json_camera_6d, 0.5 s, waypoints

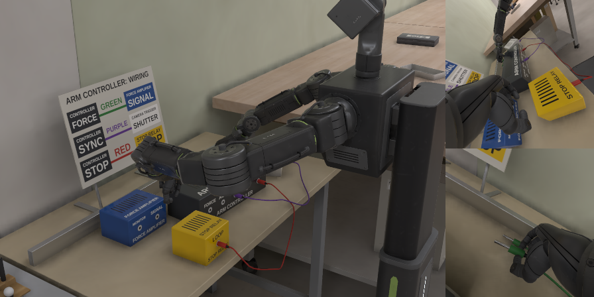R -4 50 2157, -14 98 16, -84 -20 51, 4, tips 15 27 90, 16 48 91, 6 38 52, -9 35 47, -18 35 43. L -136 141 1558, 1 92 39, -34 37 -87, 15, tips 14 -20 90, 14 -58 91, 5 -37 62, -8 -34 55, -18 -33 50. Base. Camera 1736, -1 -92 -39
{"right": {"position": [-0.004, 0.050, 2.157], "rotation": [-0.530, 0.063, -0.845, -0.836, -0.204, 0.509], "gripper": 0.004, "thumb": [0.015, 0.027, 0.090], "index": [0.016, 0.048, 0.091], "middle": [0.006, 0.038, 0.052], "ring": [-0.009, 0.035, 0.047], "little": [-0.018, 0.035, 0.043]}, "left": {"position": [-0.136, 0.141, 1.558], "rotation": [0.941, 0.120, -0.316, -0.338, 0.370, -0.865], "gripper": 0.015, "thumb": [0.014, -0.020, 0.090], "index": [0.014, -0.058, 0.091], "middle": [0.005, -0.037, 0.062], "ring": [-0.008, -0.034, 0.055], "little": [-0.018, -0.033, 0.050]}, "base": [0.000, 0.000, 0.000]}

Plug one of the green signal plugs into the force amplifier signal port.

{"right": {"position": [-0.013, -0.035, 2.087], "rotation": [-0.688, 0.039, -0.725, -0.717, -0.191, 0.670], "gripper": 0.000, "thumb": [0.016, 0.039, 0.084], "index": [0.017, 0.038, 0.085], "middle": [0.006, 0.038, 0.052], "ring": [-0.009, 0.036, 0.047], "little": [-0.018, 0.034, 0.043]}, "left": {"position": [-0.136, 0.141, 1.558], "rotation": [0.941, 0.120, -0.316, -0.338, 0.370, -0.866], "gripper": 0.014, "thumb": [0.014, -0.020, 0.091], "index": [0.014, -0.059, 0.092], "middle": [0.005, -0.036, 0.062], "ring": [-0.008, -0.034, 0.055], "little": [-0.017, -0.033, 0.050]}, "base": [0.000, 0.000, 0.000]}
